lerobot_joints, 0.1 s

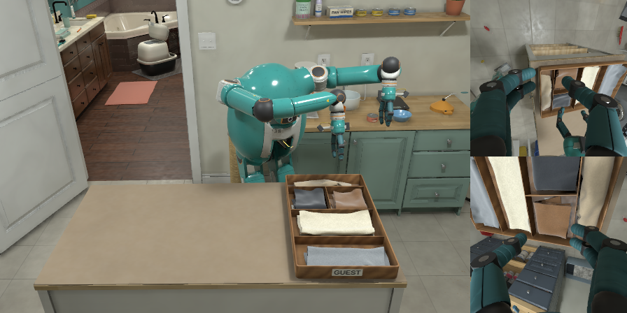R joints 106 23 -71 85 75 -96 -73, 501 59 1012, 33 -9 -94, -85 39 -34, 65, tips 0 -42 146, 12 41 147, -12 40 147. L joints 74 81 -32 106 -84 98 18, 474 309 1101, 24 -13 -96, 86 -43 27, 39, tips 0 28 146, 12 -27 147, -12 -27 147. Torso joints 468. Base. Camera 1770 -912 1878, -81 33 -48, 39 92 -3
{"right_j1.pos": 106.1, "right_j2.pos": 23.2, "right_j3.pos": -70.8, "right_j4.pos": 85.1, "right_j5.pos": 74.6, "right_j6.pos": -96.5, "right_j7.pos": -73.1, "right_grip.pos": 52, "right_thumb_x.pos": 0.0, "right_thumb_y.pos": -41.7, "right_thumb_z.pos": 145.5, "right_index_x.pos": 11.5, "right_index_y.pos": 40.6, "right_index_z.pos": 146.8, "right_middle_x.pos": -11.5, "right_middle_y.pos": 40.2, "right_middle_z.pos": 146.8, "left_j1.pos": 74.0, "left_j2.pos": 81.2, "left_j3.pos": -32.1, "left_j4.pos": 106.4, "left_j5.pos": -83.5, "left_j6.pos": 97.7, "left_j7.pos": 17.8, "left_grip.pos": 31, "left_thumb_x.pos": 0.0, "left_thumb_y.pos": 28.5, "left_thumb_z.pos": 145.5, "left_index_x.pos": 11.5, "left_index_y.pos": -27.2, "left_index_z.pos": 146.9, "left_middle_x.pos": -11.5, "left_middle_y.pos": -27.5, "left_middle_z.pos": 146.6, "t1.pos": 467.7, "forward.pos": 0.0, "left.pos": 0.0, "turn_left.pos": 0.0}

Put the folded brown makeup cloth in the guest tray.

{"right_j1.pos": 106.0, "right_j2.pos": 23.8, "right_j3.pos": -70.8, "right_j4.pos": 86.1, "right_j5.pos": 74.6, "right_j6.pos": -96.7, "right_j7.pos": -72.8, "right_grip.pos": 52, "right_thumb_x.pos": 0.0, "right_thumb_y.pos": -42.1, "right_thumb_z.pos": 145.5, "right_index_x.pos": 11.5, "right_index_y.pos": 41.1, "right_index_z.pos": 146.8, "right_middle_x.pos": -11.5, "right_middle_y.pos": 40.7, "right_middle_z.pos": 146.8, "left_j1.pos": 74.0, "left_j2.pos": 81.2, "left_j3.pos": -32.1, "left_j4.pos": 106.4, "left_j5.pos": -83.5, "left_j6.pos": 97.7, "left_j7.pos": 17.8, "left_grip.pos": 31, "left_thumb_x.pos": 0.0, "left_thumb_y.pos": 27.7, "left_thumb_z.pos": 145.5, "left_index_x.pos": 11.5, "left_index_y.pos": -26.5, "left_index_z.pos": 146.8, "left_middle_x.pos": -11.5, "left_middle_y.pos": -27.3, "left_middle_z.pos": 146.5, "t1.pos": 467.8, "forward.pos": 0.0, "left.pos": -0.2, "turn_left.pos": 0.0}
